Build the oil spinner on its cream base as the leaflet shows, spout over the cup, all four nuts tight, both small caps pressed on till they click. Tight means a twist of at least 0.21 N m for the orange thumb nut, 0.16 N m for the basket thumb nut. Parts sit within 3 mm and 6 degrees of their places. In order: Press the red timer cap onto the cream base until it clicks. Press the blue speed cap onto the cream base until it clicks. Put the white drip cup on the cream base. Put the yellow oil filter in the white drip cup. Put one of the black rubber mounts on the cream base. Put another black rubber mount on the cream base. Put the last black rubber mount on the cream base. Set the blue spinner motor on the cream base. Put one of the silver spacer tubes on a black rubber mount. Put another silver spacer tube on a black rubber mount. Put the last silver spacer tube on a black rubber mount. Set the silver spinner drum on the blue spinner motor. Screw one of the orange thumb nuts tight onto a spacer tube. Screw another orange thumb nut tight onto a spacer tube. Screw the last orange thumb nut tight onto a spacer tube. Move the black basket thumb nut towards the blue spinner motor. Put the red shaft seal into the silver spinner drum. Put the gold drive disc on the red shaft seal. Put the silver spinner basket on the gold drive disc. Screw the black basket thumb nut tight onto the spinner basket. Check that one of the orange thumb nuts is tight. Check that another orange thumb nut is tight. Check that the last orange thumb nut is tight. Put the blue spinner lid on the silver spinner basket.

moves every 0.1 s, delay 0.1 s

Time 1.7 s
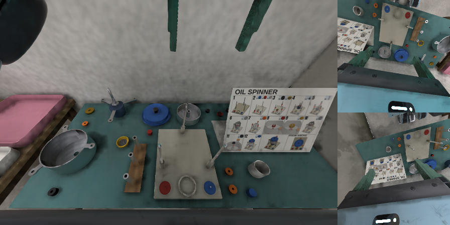C547 R577504271500600501400500501110e615480211 L517520303500600501400500501110e451502285

R500478499e498476496 L500478500e502478495
R500478500501500500500e498475496 L500478500501500500500e501478495
R500479500e499475496 L500479500e501478494
R500479500e498475497 L500479500e502479494
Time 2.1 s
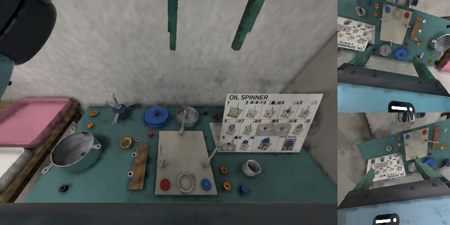C547 R577505276500600502400500501110e614481214 L517521308500600502400500501110e452503288

R500480501e497475498 L500480500e502480493
R500483502499500500500e498476498 L500484501499500500500e502482494
R500489502e500477499 L500490502e500484494
R500496503499500500500e500485500 L500497503499500500500e500491497
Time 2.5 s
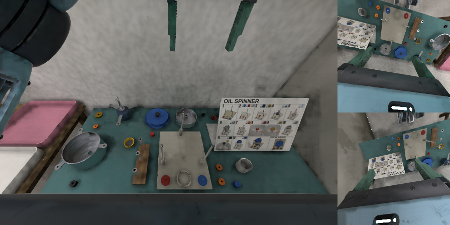C547 R577508282500600501400500501110e613481219 L517524314500600501400500501110e453505291

R500500503e500495502 L500501502
L500503502
R500498499
hold
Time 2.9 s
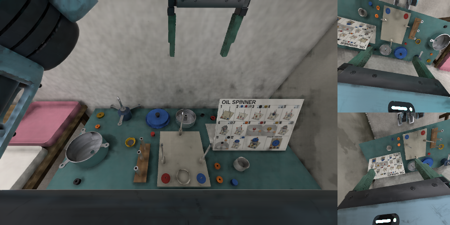C547 R577511286500600500400500501110e614480222 L517527318500600500400500501110e453506293

L500498498500500500500
R500499500 L496499502500500500460
L486502508500499500460e485493499
L475507515500498500460e473491499
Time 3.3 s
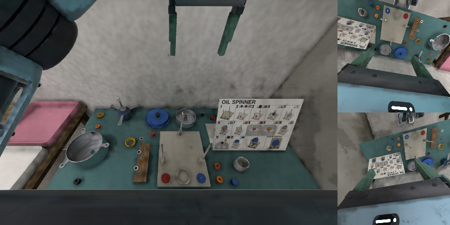C547 R577511285500600500400500501110e614480222 L516527318500600500400500501095e452506293

L465515520500497499460e463492500
L461525522500497499472e458495500
L463532522500497500500e463504503
L468538520500498500500e468516508
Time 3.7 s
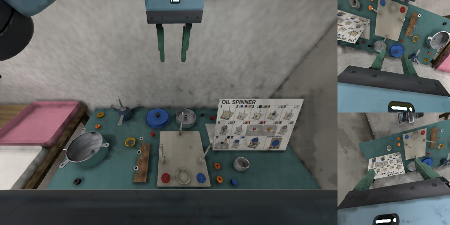C547 R577511286500600500400500501110e614480222 L501536328500600500400500497045e438504293

L473542518500497500500e471521508
L476544516500497500500e476520507
L478546514500497500500
L480549511500497500500
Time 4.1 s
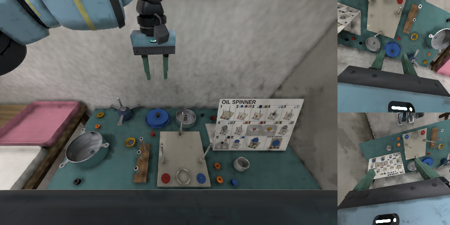C547 R577511285500600500400500501110e614480222 L489555335500600500400500493045e425511296

L482549509500497500500
L485549508500497500500
L488550507500497500500
L490552506500497500500
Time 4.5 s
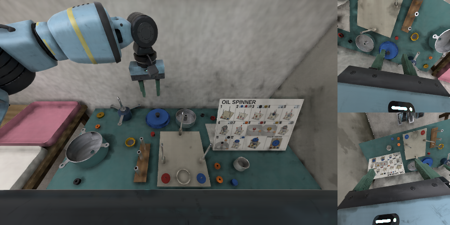C547 R577511285500600500400500501110e614480222 L482577339500600499401500488045e417523299

L491553505501497500500
L492554505501497500500
L493554505500497500500
L494553504500497500500e501524502
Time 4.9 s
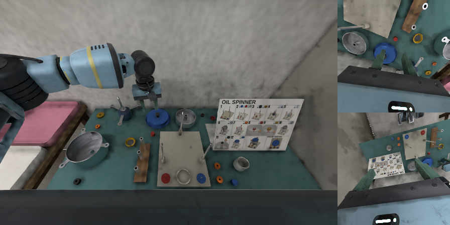C547 R577511285500600500400500501110e614480222 L478601342500600500401500484045e413536301

L495552503500497500500e503523502
L497551503500497500500e504526502
L497553502500497500500e505528501
L497550502501498500500
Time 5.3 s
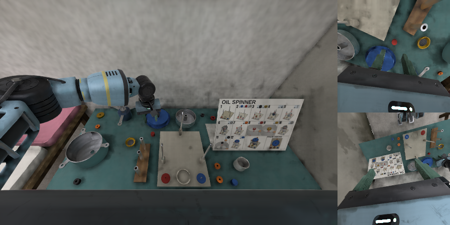C547 R577511285500600500400500501110e614480222 L476625343500600499402500479045e414547301

L499546501501498500500
L500541500500498500500
L500529500501498500500
L499518500501499500500
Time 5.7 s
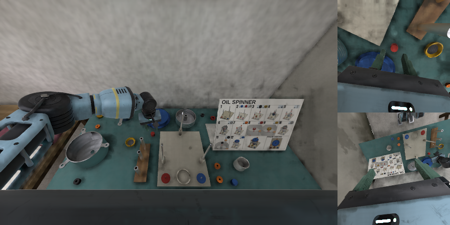C547 R577511285500600500400500501110e614480222 L476644343500600499403500476045e418559301

L499509500
hold
hold
hold
L500508501
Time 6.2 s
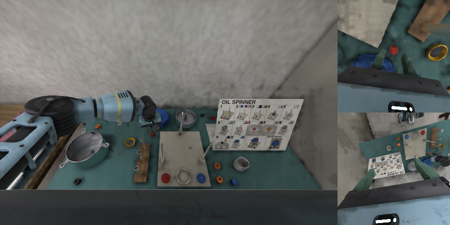C547 R577511285500600500400500501110e614480222 L475648343500600500403500475045e418562301

L499516501e506506500
L499520501
L499519502
L499516500
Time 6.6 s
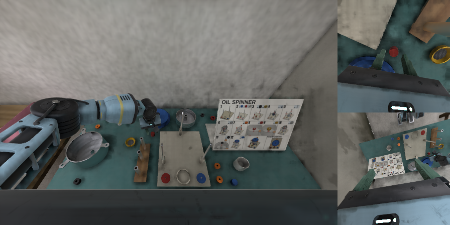C547 R577511285500600500400500501110e614480222 L475653344500600500403500475045e420565301

L499509500
L500504499
L500502500
hold
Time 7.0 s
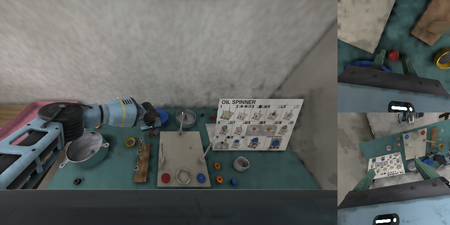C547 R577511285500600500400500501110e614480222 L475658344500600500403500475045e422568300

L500500500500500500460
L500499500500500500460
L500499500500500500460
L500500500500500500472
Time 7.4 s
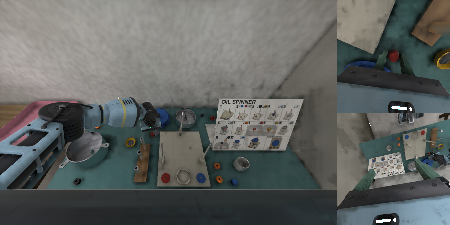C547 R577511285500600500400500501110e614480222 L475658344500600500403500475028e422568300

hold
hold
hold
L500494500
L500486500
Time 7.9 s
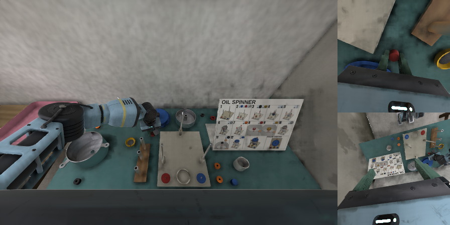C547 R577511285500600500400500501110e614480222 L475658344500600500403500476026e422568300

L500473500
L499463498
L499462499e489476502
L499469500e493479502
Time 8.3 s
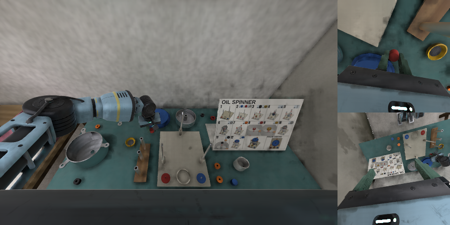C547 R577511285500600500400500501110e614480222 L475645344500600500403500475026e418562301

L500478500
L501487500
L501494500
hold
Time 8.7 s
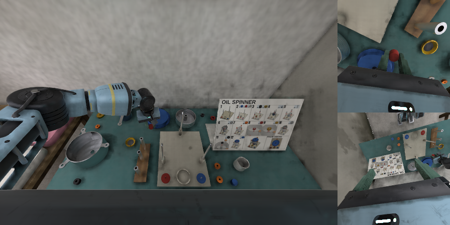C547 R577511285500600500400500501110e614480222 L475637343500600500403500476026e415555301

hold
hold
B497500495
B487499482
L500499499 B475498464
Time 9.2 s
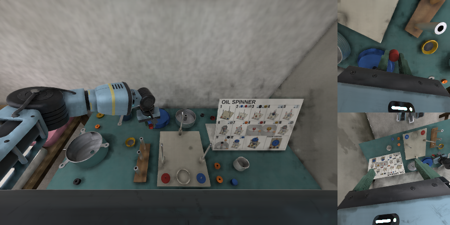C547 R577511285500600500400500501110e614480221 L475636343500600500403500476026e416555301

B465497449
B460497442
B460497443
B467497453
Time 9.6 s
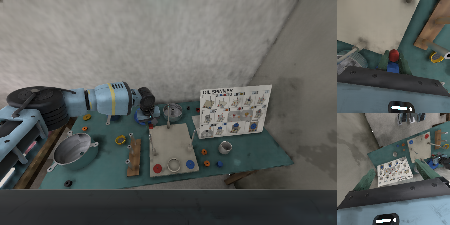C547 R577511285500600500400500501110e613480222 L475636344500600500403500476026e415555302

B478498468
B491499486
hold
hold
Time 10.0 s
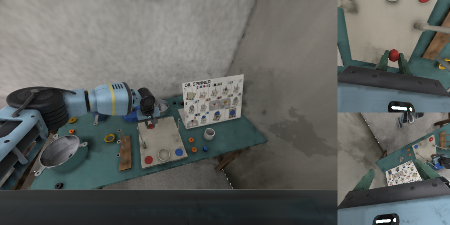C547 R577511285500600501400500501110e614480223 L475636344500600500403500475026e415555303

hold
hold
hold
hold
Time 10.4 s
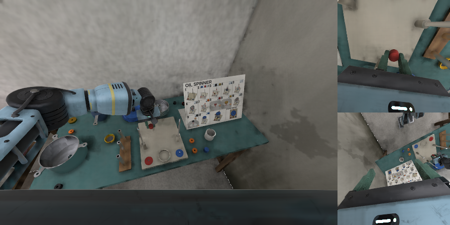C547 R577511285500600500400500501110e614480222 L475636343500600500403500475026e416555301

hold
L511501494
L523500486
L531500475
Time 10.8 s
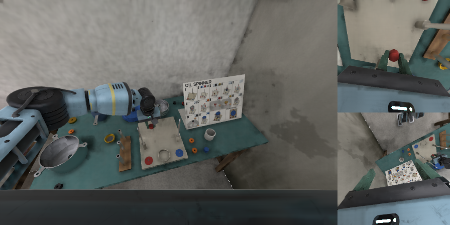C547 R577511285500600500400500501110e614480221 L477636342500600500403500475026e417555301

L534499467
L528500459e509497502
L517500455e501495501
L499499453e487495498
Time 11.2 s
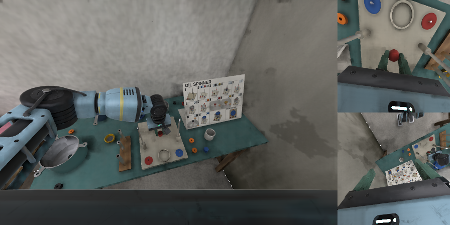C547 R577511285500600500400500501110e614480222 L490636328500600500403500476026e422555303

L483499453499501500500
L470500459
L464504466
L469513477
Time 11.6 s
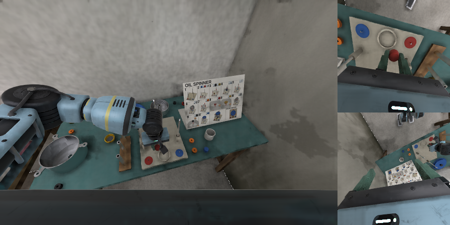C547 R577511285500600500400500501110e614480222 L484636309500600500403500476026e412553301

L478523487e483509492
L489524495e495510496
L497519500e501510499
L500512500e502507500
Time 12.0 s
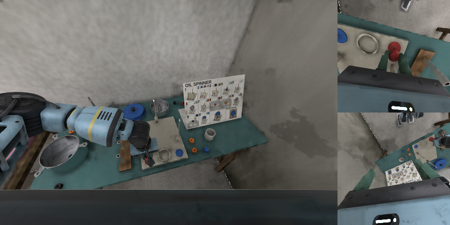C547 R577511285500600500400500501110e614480222 L474644302500600500403500476026e404557297

L500506500
hold
hold
hold
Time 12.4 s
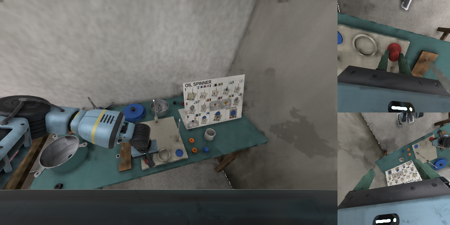C547 R577511285500600500400500501110e614480222 L474647302500600500403500476026e405559297

L500501500
L499503499
L499504499
L500505499
L500505499
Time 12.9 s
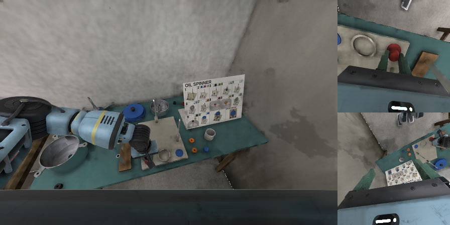C547 R577511285500600500400500501110e614480222 L473649302500600500403500476026e404560297

L500505500
L500505500
L500505500
L500505500
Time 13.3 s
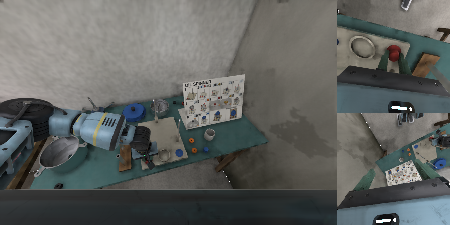C547 R577511285500600500400500501110e614480222 L473651302500600499403500476026e405561297

L500505500
L500505500
L500506501
L500500500
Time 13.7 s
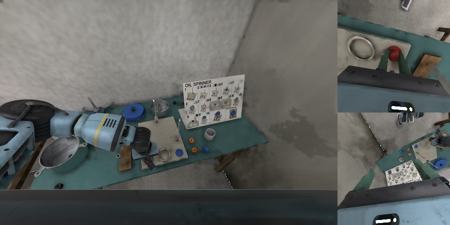C547 R577511285500600500400500501110e614480222 L473652302500600500403500476026e405562297

hold
hold
hold
hold
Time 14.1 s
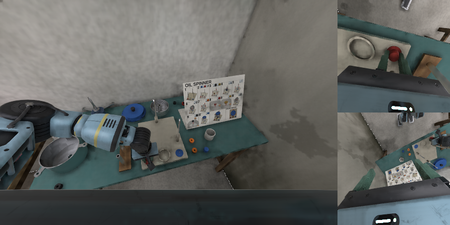C547 R577511285500600500400500501110e614480222 L473652302500600500403500476026e405562297

hold
L500499501500500500514
L500499501500500500513
hold
R500500500
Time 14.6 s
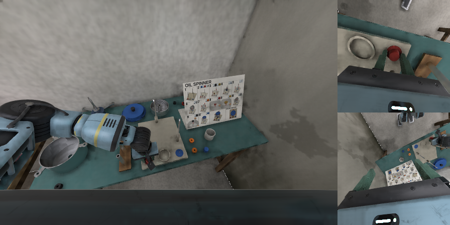C547 R577511285500600500400500501110e614480222 L474652302500600500403500476040e405562297

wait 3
R502500500
R505502500500501500500
R509503500501503500500
R513504501501504501500
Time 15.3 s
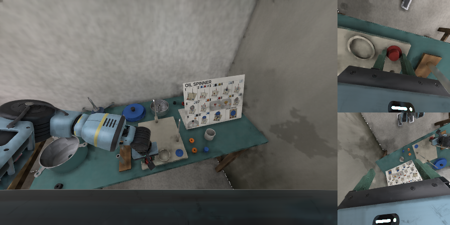C547 R578511285500600500400500502110e614480221 L473652302500600499403500476039e405562297

R516506500501505501500e507505492 L500500500
R520508500501506501500e507506490
R523510500502507501500e510509490
R526512500502507501500e513512490
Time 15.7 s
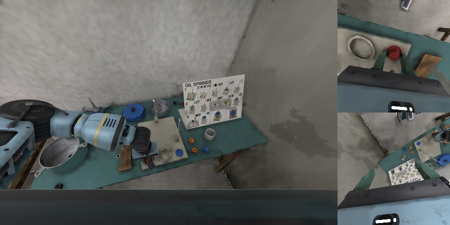C547 R585514286498600502400498509110e617483218 L473652302500600499403500476039e405562297

R528514499501507501500e514514489
R529518498501508502500e514516489
R530522498501509502500e516519488
R530524498501509502500e516521489
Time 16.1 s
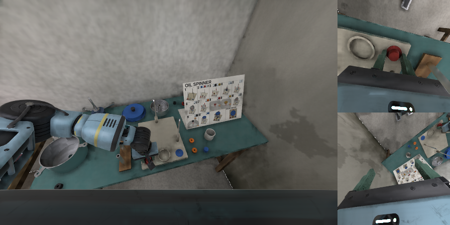C547 R597520285496600504402495521110e624489213 L473652302500600499403500476039e405562297

R529528498500508503500e516523490
R528532498499507503500e517525491
R525535498499507503500e517527492
R522539498499506503500
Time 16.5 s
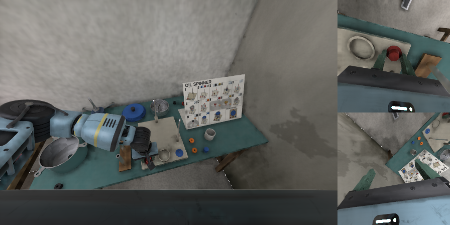C547 R610533284492600506406491533110e631500209 L473652302500600499403500476039e405562297

R518542499498505503500
R513543501498503503500e515530500
R507545502498502503500e514533503
R502546503498501502500e513533505
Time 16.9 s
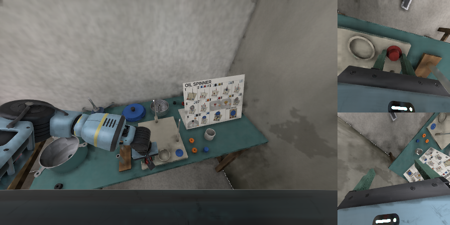C547 R618551284487599504409487540110e638513207 L473652302500600500403500476039e405562297

R497547504498499502500e511533509
R492544506498497502500e510532511
R486545507498496502500e508533516
R481542508498495501500e506528517
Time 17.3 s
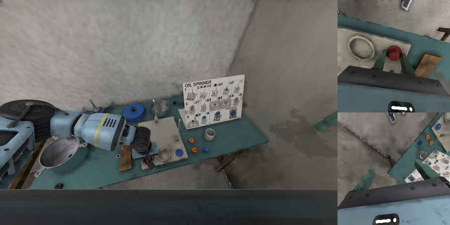C547 R617572286483599501409484539110e643528211 L473652302500600499403500476039e405562297

R478540508498494501500e504526521
R475537508499492500500e503525522
R473534508500491499500e502522523
R471531507500491499500
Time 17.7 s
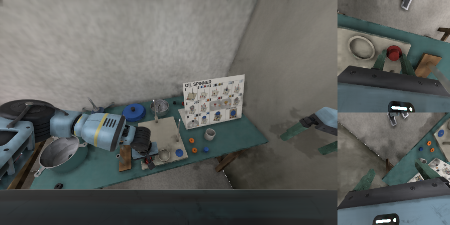C547 R607589289482598497406484531110e645540219 L473652302500600500403500476039e405562297

R471528506501490499500
R471525506501490498500e498514525
R471522505501490498500e496509526
R469520505502488497500e495507528
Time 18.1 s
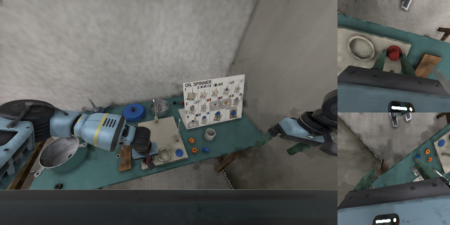C547 R595602292485599495403486517110e645548229 L473652302500600499403500476039e405562297

R472519503502489497500e494507526
R477515501502490497500e494504522
R479513500502490497500e494502521
R481511500502491497500e494499520
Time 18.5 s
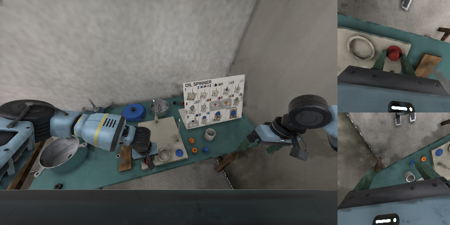C547 R583610293490599495400490500110e643551241 L473652302500600499403500476039e405562296

R483510499502492497500e494499518
R486507499502492497500e494500515
R488506499502493497500e494500514
R490506499502494498500e495498512
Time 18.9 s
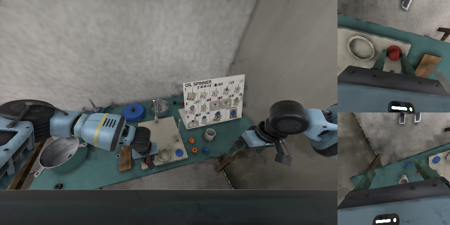C547 R576614294496600498401495487110e640551249 L473652302500600500403500476039e405562297

R492505499501495498500e497496510
R495503500501496498500
R496502500501497499500
R497503499500498500500
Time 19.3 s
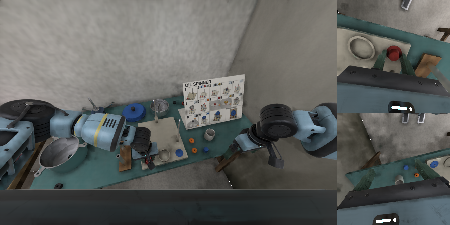C547 R572616293499600500402499479110e638550254 L473652302500600500403500476039e405562297

R499501499500499500500
R500500500
hold
hold
R493501508500500500460 L499494500
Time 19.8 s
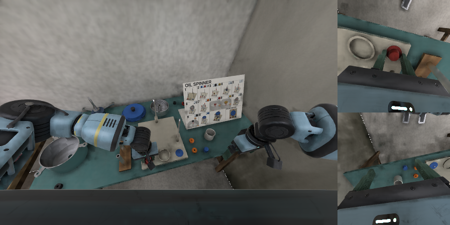C547 R571617293500600500403500477110e638550255 L473652302500600499403500476039e405562297

R486504518500500499460 L499486501
R479509527500500499460e482502532 L499473501500501499500
R476514533500500500460e476504535 L498461500
R477519533501500500465e475508532 L495454501500501500500
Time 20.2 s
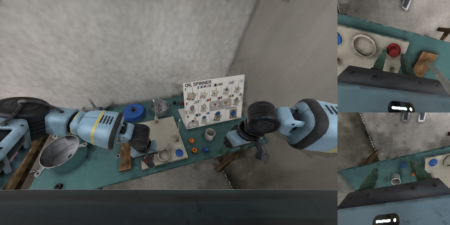C547 R566619300500600500403500477080e632551264 L473646302501600500403500477039e403558297

R480526529 L491454503500502501500
R483534522 L480460506500502501500
R486538517 L469466509500502500500
R490539511 L460475513e465482477
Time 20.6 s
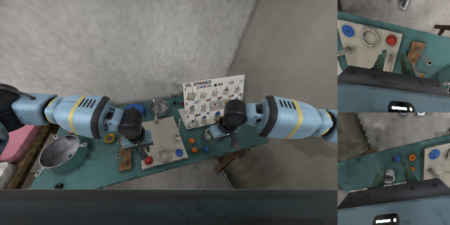C547 R557630313501600500403501477045e622556277 L468626304500600500402500479039e395547294

R494536506 L454483515500501500500e466486474
R498527503 L453489516500502500500
R500518501 L453491516
R500510500 L453494516500501501500
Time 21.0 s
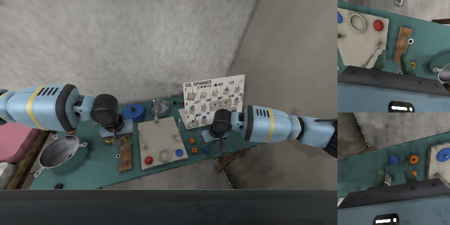C547 R554645317501600500403501477045e617564280 L449618310501600500402501482039e380541283

L453496516500502501500
R500501500 L453498516e481499476
L452501515500502500500e484499478
Re499497501 L452504515
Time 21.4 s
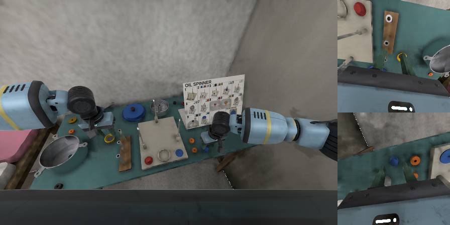C547 R554648317500600500403500477045e616565280 L429616317501600500401501484039e369541271

L452506515500501501500
L453508515500502501500
L455515513
L467521511500501500500
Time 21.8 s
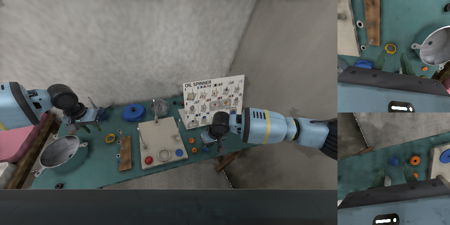C547 R554648317500600500403500477045e616565280 L407619324500600500401500487039e364542264

L480525508501501500500
L492522504
L498515501500501501500
L501507500
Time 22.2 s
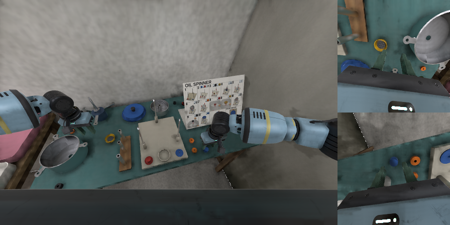C547 R554648317500600500403500477045e616565280 L397628328501600500401501488039e364546263

hold
L500500500
hold
R500501500
R500507500
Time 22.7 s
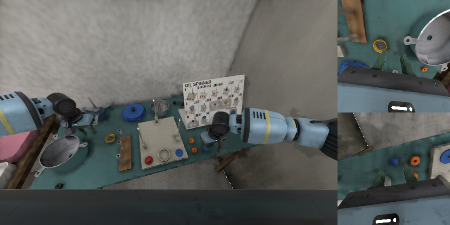C547 R554648317500600500403500477045e616565280 L397630328500600500401500489039e364547264

R500514500499500501500
R500519499
R500520499
R500515500
